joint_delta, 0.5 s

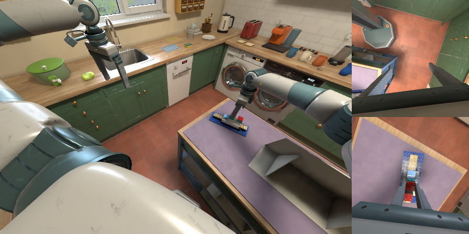R joints 86 9 -99 62 -89 79 -35, 726 -27 974, 0 0 -100, 100 -4 0, 31. L joints 13 105 -4 117 107 -92 25, 400 543 1204, 0 0 -100, 0 100 0, 128. Torso joints 818. Base. Camera 121 42 1538, 54 32 -78, 51 -86 0

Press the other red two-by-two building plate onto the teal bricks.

R496498499498497496500470 B500500500
